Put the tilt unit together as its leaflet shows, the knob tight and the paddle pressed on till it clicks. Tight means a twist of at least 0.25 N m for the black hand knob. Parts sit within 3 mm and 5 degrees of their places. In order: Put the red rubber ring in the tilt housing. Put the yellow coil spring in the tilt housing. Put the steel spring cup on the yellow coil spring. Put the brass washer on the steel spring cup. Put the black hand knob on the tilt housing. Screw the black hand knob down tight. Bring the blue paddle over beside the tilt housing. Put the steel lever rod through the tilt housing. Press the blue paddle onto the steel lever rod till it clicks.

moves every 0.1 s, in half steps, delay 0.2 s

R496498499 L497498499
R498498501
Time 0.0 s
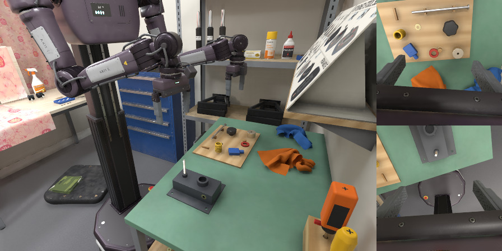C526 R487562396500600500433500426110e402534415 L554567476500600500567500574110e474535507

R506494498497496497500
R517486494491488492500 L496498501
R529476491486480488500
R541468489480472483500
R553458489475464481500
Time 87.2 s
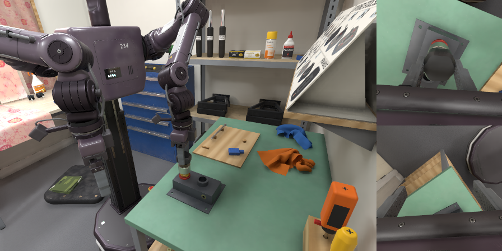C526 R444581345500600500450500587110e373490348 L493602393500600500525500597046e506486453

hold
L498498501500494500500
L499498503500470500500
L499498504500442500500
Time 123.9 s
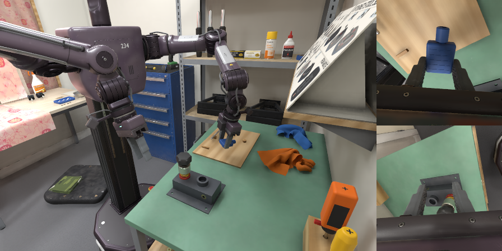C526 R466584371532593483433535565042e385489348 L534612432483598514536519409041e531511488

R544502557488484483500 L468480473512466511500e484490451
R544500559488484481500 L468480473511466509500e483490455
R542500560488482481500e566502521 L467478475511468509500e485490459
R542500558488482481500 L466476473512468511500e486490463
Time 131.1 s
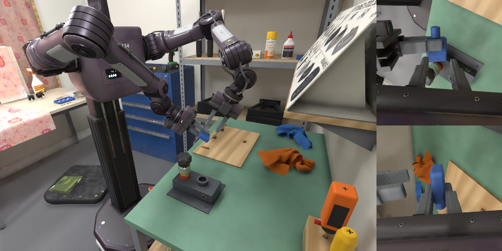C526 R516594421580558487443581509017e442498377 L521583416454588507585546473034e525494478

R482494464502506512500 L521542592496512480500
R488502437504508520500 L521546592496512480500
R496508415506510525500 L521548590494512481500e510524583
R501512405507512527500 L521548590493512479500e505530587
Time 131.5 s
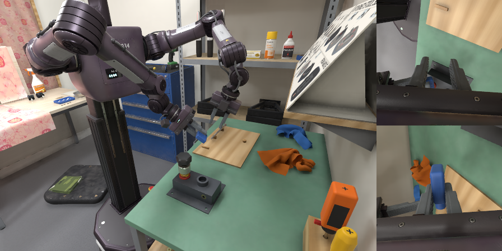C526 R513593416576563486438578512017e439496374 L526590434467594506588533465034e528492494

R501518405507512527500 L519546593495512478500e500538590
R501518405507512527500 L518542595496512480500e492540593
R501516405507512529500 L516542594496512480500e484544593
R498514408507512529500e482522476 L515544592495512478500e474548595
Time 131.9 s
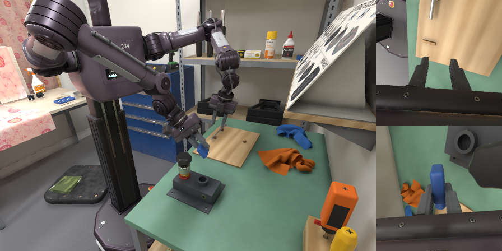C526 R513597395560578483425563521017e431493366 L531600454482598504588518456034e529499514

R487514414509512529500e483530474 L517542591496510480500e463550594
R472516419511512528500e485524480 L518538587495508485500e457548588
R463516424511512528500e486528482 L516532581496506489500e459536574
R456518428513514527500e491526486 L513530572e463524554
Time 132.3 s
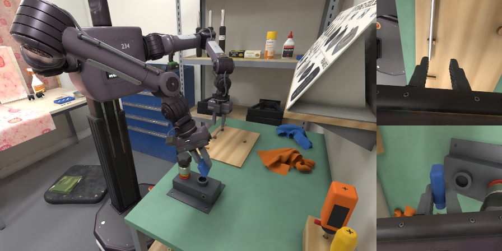C526 R512600376540590485416543532017e426496361 L536610474496600501585504448034e524509537

R454518431514514529500e501518496 L510534549501502497500e481518525
R453518431514512529500 L505540530
R453518431513512527500 L504538511
R458516440510512524500 L500526500
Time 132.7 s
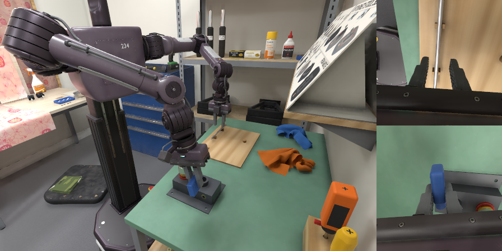C526 R502605360518598492413520544017e423500358 L539618488500600500584500446034e515516550

R473508469 L497512499
R491500492501502504500
hold
hold
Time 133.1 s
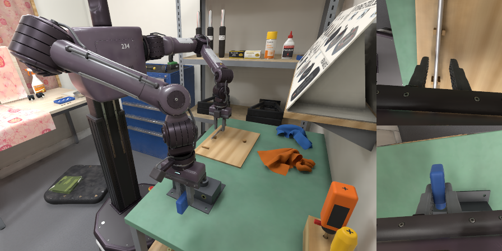C526 R496608350504600498414505551017e425503358 L539623489500600501584500446034e516516548

hold
hold
L499496496
R496498501 L499496496
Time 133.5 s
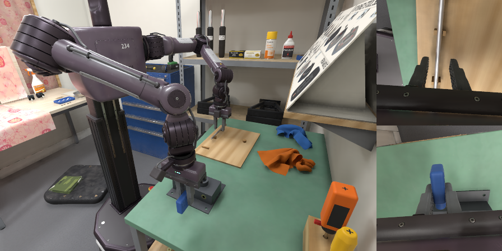C526 R496607350504600498414505551017e426503359 L539623489500600500584500446034e516516548

hold
hold
L492504501498498501500
L489510504
L491516505
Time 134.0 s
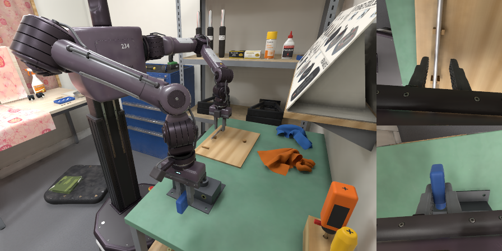C526 R496607350504600498414505551017e426503359 L540623488500600500584500446034e516516548

L494520502
L496514501499498498500
hold
L498498501500500500500
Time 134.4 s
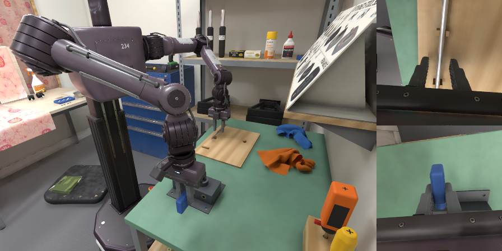C526 R496607350504600498414505551017e426503359 L538627489500600499585500447034e517517548

L497498499500500500466
hold
hold
hold
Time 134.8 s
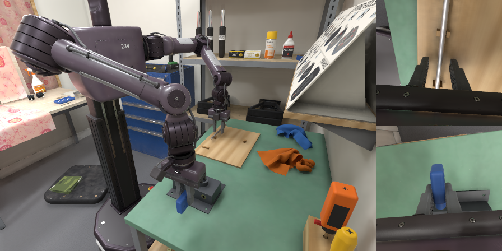C526 R496607350504600498414505551017e426503359 L538627489500600499585500448034e517517548

hold
hold
hold
hold
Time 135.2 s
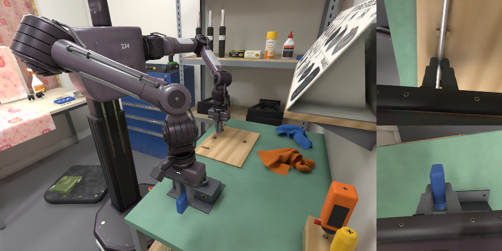C526 R496607350504600498414505551017e426503359 L538627489500600499585499448008e517517548

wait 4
L497498503
hold
hold
hold
R483506468501502504500e501518497 L496482499
R469512436504502507500e501532496 L496466495
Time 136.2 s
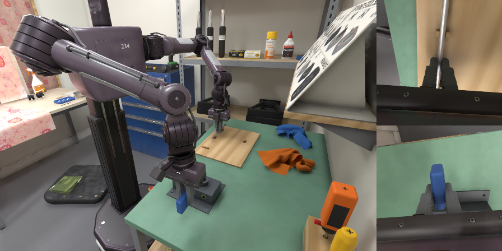C526 R496607350504600498414505551017e426503359 L538627489500600499585499447007e516517548

R466514440504502507500 L498456473
R474508458 L497458451
R487502479 L495472426
L493488408
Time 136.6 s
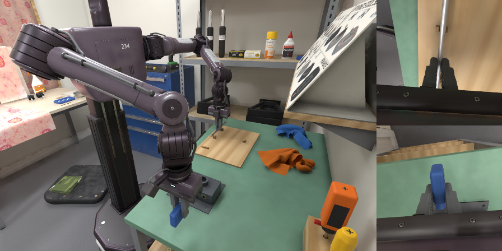C526 R491610340500600500415500552017e425507357 L538622487500600499585499448007e516517549

L491496400
L492498397
L492500397e538496397
L497500398
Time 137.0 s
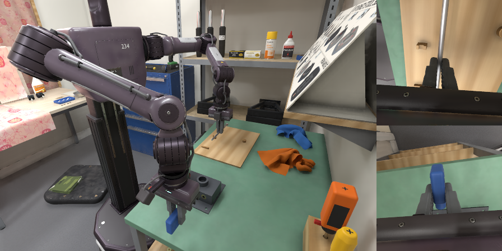C526 R490610338500600500415500552017e424507357 L537618468500600500585500448007e526515533

L497498398
L493496399
L491496402
L495500405
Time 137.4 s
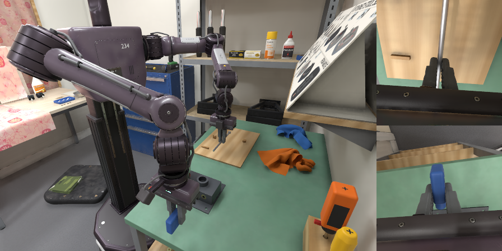C526 R490610338500600500415500552017e424507357 L536619445500600500585500448007e532515511

L494510411500500500500
L494518418e484512406
L494526435
L493530454
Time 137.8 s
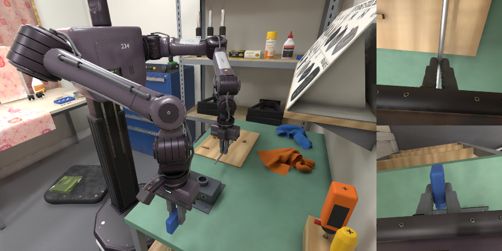C526 R490610338500600500415500552017e424507357 L535620424500600500585500448007e531518491

L494528475
L498516488
L499506496
hold
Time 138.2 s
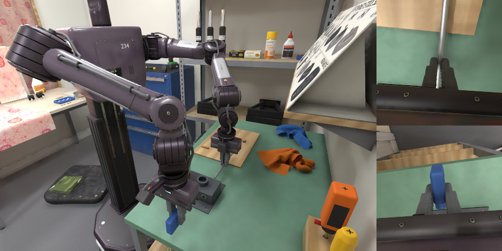C526 R490610338500600500415500552017e424507357 L534626412500600500585500448007e528521478

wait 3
L499498503
R497498503 L499498504
L499498504
hold
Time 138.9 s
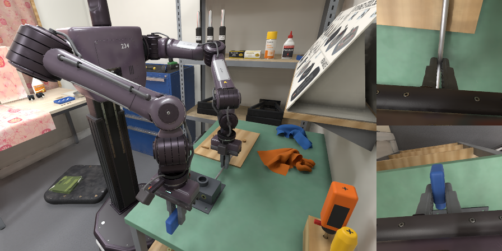C526 R490610338500600500415500552017e424507357 L534627412500600500585500448007e528522477

hold
hold
L497498499
L496498495
L494496494
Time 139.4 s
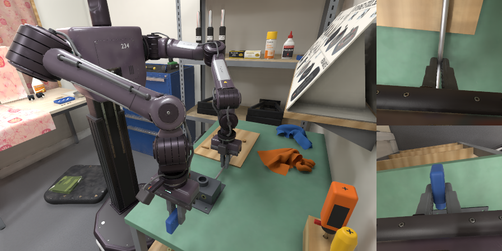C526 R490610338500600500415500552017e424507357 L534627412500600500585500448007e528522478

L491496492
L491496492
L493498492
L493498492
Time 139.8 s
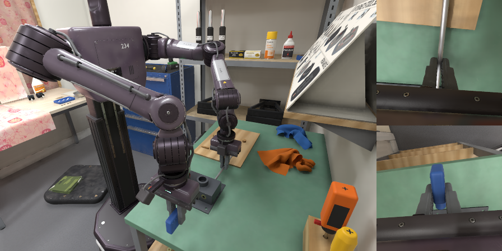C526 R490610338500600500415500552017e424507357 L533627410500600500585500448007e527522476

L493498492
L494498494
L492498494
hold
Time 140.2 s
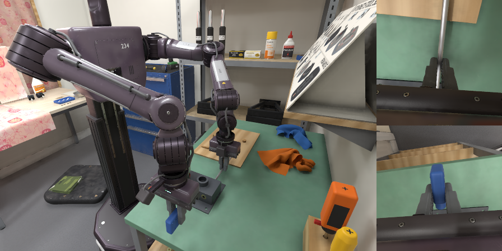C526 R490610338500600500415500552017e424507357 L532627408500600500585500448007e526523474

L498496501
hold
hold
L494498494
L486498483
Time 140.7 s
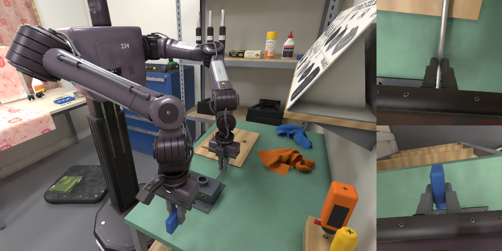C526 R490610338500600500415500552017e424507357 L531627407500600500585500448007e526523473

L481498473
L477498468
L479498469504500505500
L483500472507500510500
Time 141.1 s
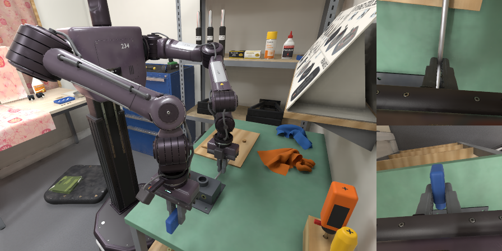C526 R490610338500600500415500552017e424507357 L529627404500600500585500448007e524523470

L487500479510500518500
L489496487513498521500
L488494483509498514500
L486494477501500502500
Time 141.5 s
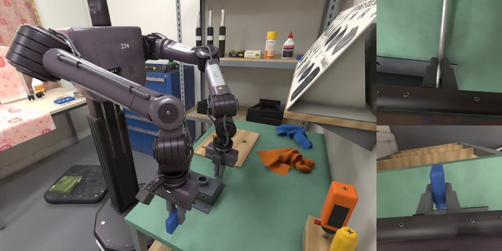C526 R490610338500600500415500552017e424507357 L525627397491600505585510448007e518526460

L488498483492500488500
L491498486487498479500
L495498491488498481500
L496498493491500486500
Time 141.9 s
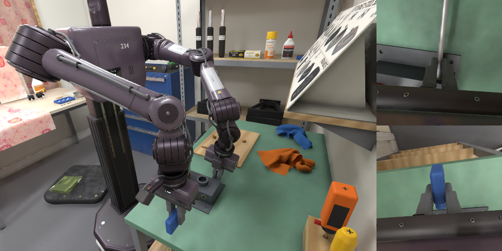C526 R489610338500600500415500552017e424507357 L522627393489599507584513448007e514527454

L497498497495500491500
hold
hold
hold
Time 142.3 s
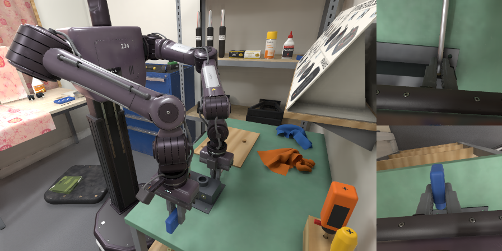C526 R490610338500600500415500552017e424507357 L522627391500600500585500448007e517526458

L499498503500500500519
hold
hold
hold
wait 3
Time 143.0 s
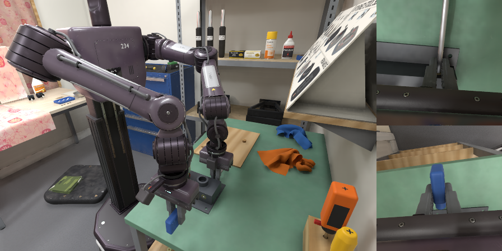C526 R490610338500600500415500552017e424507357 L522627391500600500585500448007e517526458

hold
hold
L500498506502500506500
L501500510506500513500
L503500516512500519500
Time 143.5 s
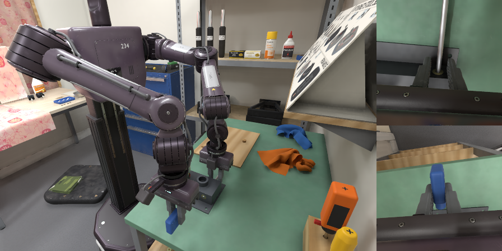C526 R490610338500600500415500552017e424507357 L522627391500600500585500448026e517526458

L504500520513500521500
L509498522
L513500527497500497500
L516498529491500484500
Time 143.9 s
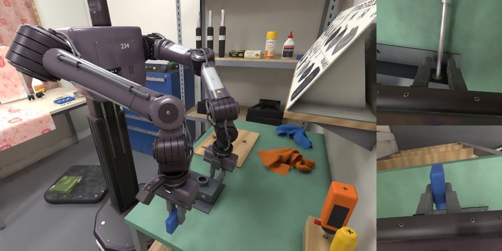C526 R490610338500600500415500552017e424507357 L523628394487599508585515449026e513528454

L515496527487500479500
L521494539491500484500e534484554
L530494560495500491500e533482563
L537496568e529490562
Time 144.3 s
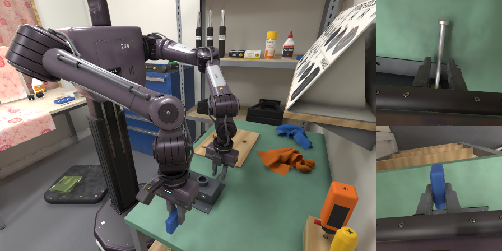C526 R490610338500600500415500552017e424507357 L526628399496600502585505448026e521526464

L538498566e520492556
L526500548500500500500
L512500525
L503498510
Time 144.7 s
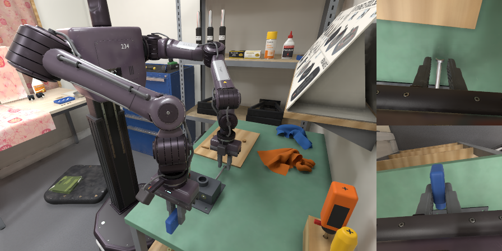C526 R490610338500600500415500552017e424507357 L534627412500600500585500448026e528523478

hold
L498498501
L498498501500500500474
hold
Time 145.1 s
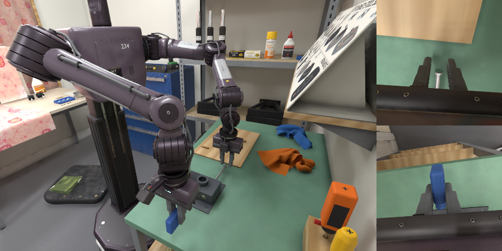C526 R490610338500600500415500552017e424507357 L536627415500600500585500448026e529522481

hold
hold
hold
hold
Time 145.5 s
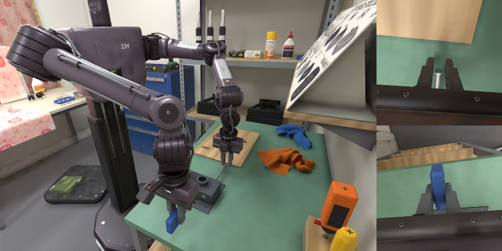C526 R490610338500600500415500552017e424507357 L536627415500600500585500448011e529522481

L497500499
L490500489
R496502501 L481500473
R498514501 L473500454
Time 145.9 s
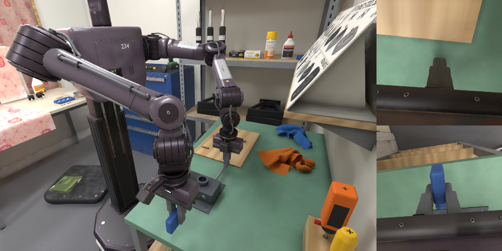C526 R490610338500600500415500552017e424507357 L536627415500600500585500448000e529523480

R498530501 L464500442
R499550503 L461498439
R497562503499500498500 L461496439
R497556505 L468496445
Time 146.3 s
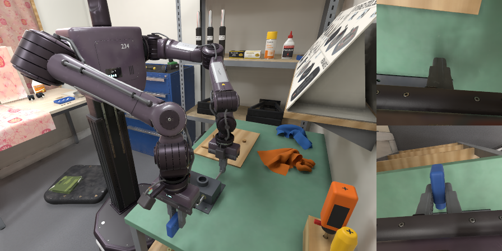C526 R490615338499600500415500552017e425509357 L530627404499600500585500448000e525524472

R500542506 L473498456
R500528506 L480498471
R497518505 L487498485
R497510505 L494498496
